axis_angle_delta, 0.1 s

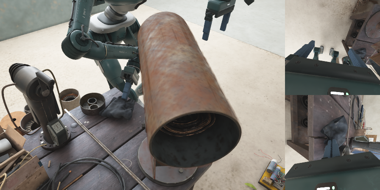R 356 -303 38, 38 -71 -59, 28 -52 81, 2. L 547 -11 313, 0 0 -100, 0 -100 0, 110. Camera 920 -744 668, -54 53 -66, 69 73 2

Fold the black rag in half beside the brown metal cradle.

right position: 0.1 -0.1 0.1; gripper: 1.6
left position: 0.0 0.0 0.0
